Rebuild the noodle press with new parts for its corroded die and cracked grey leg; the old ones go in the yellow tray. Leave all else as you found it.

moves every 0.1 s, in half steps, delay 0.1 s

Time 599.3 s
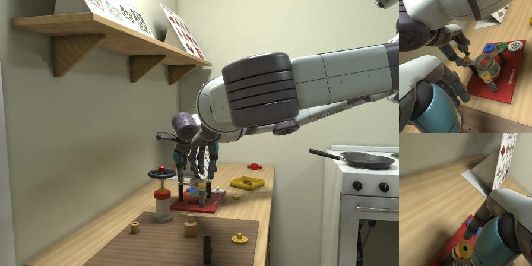C507 R480587584500600500499500600018t521531653i523585655m508554592e589530596 L504569528500600500552500414049t521477653i530407655m506407654e525501390

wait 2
Rt500501500i500498500
Rt500504500i500496500
Ri500496500
Ri501495500
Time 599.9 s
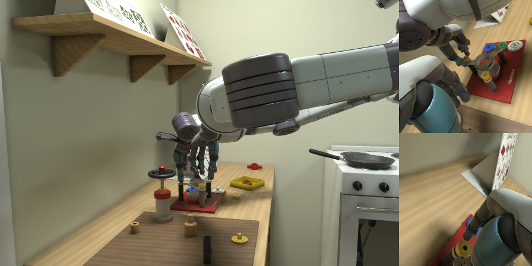C507 R480587584500600500499500600015t522533653i523583655m508554592e589530596 L504568528500600500552500414049t521477653i530407655m506407654e525501390

Rt500498500i501495500
Ri500495500
Rt500499500i499500500
Rt500505500i500496499
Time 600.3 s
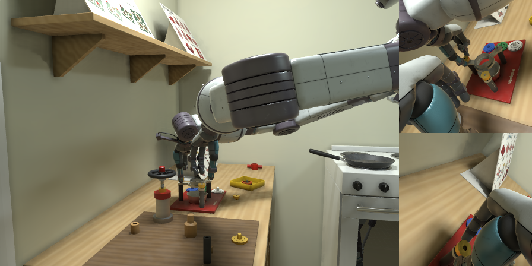C507 R480587584500600500499500600013t521532653i523579655m508554592e589530596 L504569528500600500552500414049t521477653i530407655m506407654e525501390

Rt501510498i502491497m501500497
Rt501512498i502489497m501500496
R499500498500492500500m500500496
R497500499500472500500t501511498i501489497m500500496
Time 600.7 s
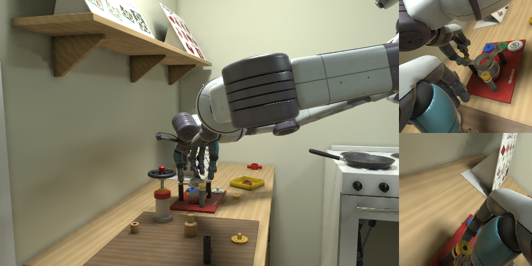C507 R480587584500600500497500600010t521536653i524578655m509554589e589530597 L504569528500600500552500414049t521477653i530407655m506407654e525501390

R498500501500450500500i501488497m500500496
R500500500500430500500t501511497i502487496m500500496e551488564
R500502500498418501500t501512497i502487496m500500496e560482573
R500502500498412501500m500500496e564482573
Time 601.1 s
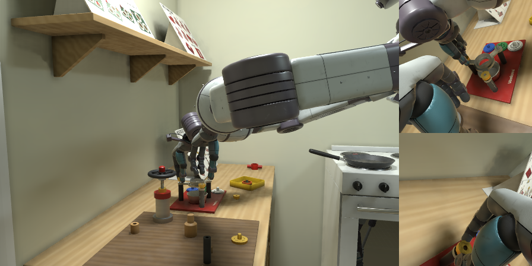C507 R480587584501600501459499591009t522536653i523577655m509554584e595528604 L504568528500600500552500414049t521477653i530407655m506407654e525501390

R500500500498412501500m500500496e565482566
R501502502496412500500e561482559
R501502502496412500500m500501498e555480551
R503502501496414502500e543480541
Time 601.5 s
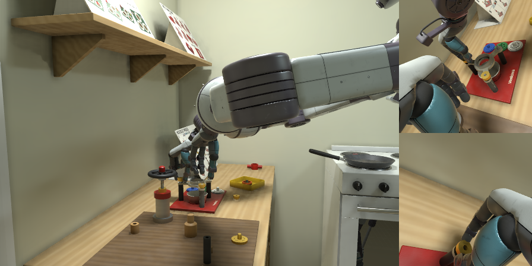C507 R480587584501600502412500548009t522536653i524577654m509554580e607524618 L504568528500600500552500414049t521477653i530407655m506407654e525501390

R502502499496418502500e531472534
R503502501496426500500e515466524
R501502502496432500500e505474513
R501502502497434499500
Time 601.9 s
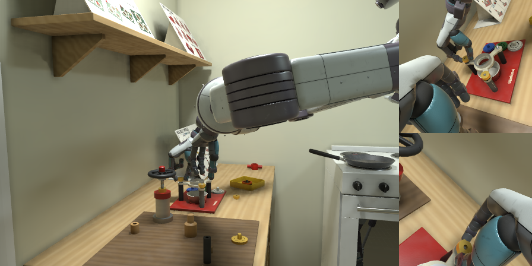C507 R480587584500600502400500492009t522537653i523578655m509555579e612518624 L504569528500600500552500414049t521477653i530407655m506407654e525501390

R501502502497436499500
R501502502497438499500
R503502501497436499500
R503502501497432499500
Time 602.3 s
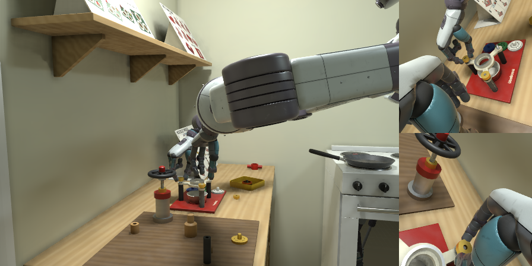C507 R480587584499600501414500448009t522537653i523578655m509555579e611517623 L504569528500600500552500414049t521477653i530407655m506407654e525501390

R501502502499428498500
R501502502500422496500
R501502502500416496500e414490427
R501502502501412497500e404478412
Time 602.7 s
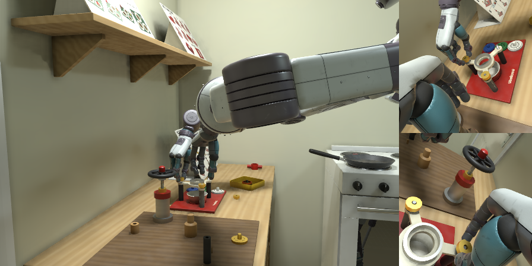C507 R480587584499600501454500411009t521537653i523578655m509555579e601520615 L504568528500600500552500414049t521477653i530407655m506407654e525501390

R501502502501418497500e401472402
R501502502503438496500e417472412
R501500502503460496500e441478433
R501496502503480496500e468484464
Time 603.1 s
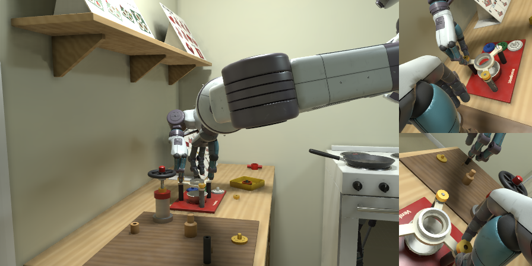C507 R480587584498600500507500400009t521537653i523578655m509555579e581515595 L504569528500600500552500414049t521477653i530407655m506407654e525501391

R501494502e486490487
R501494502
hold
hold
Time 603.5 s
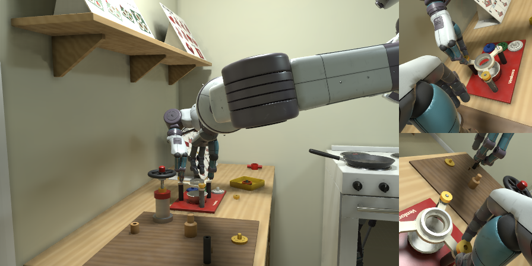C507 R480586584499600500510500401009t521537653i523578655m509555579e580514593 L504568528500600500552500414049t521477653i530407655m506407654e525501390

hold
hold
R504484503500502500500
R509468504500506500500
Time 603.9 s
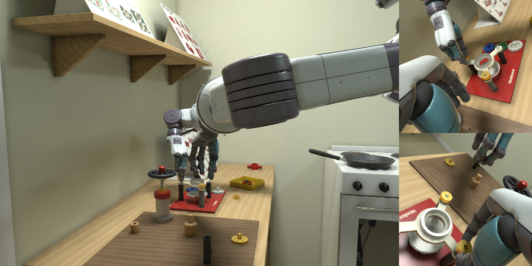C507 R480585584500600501510501400009t521537653i523578655m509555579e580513594 L504569528500600500552500414049t521477653i530407655m506407654e525501390

R524456512500516500500
R541454519500526500500
R556464525498532501500
R561480527496532500500
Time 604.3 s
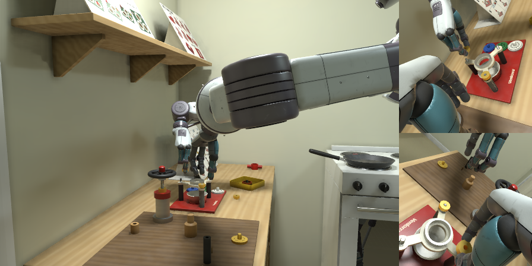C507 R486577587500600502496502400009t521537653i523578655m509555579e590513606 L504569528500600500552500414049t521477653i530407655m506407654e525501390

R565500530496530500500e594510578
R564510533497528499500
R566514536498528501500
R567514535498528501500
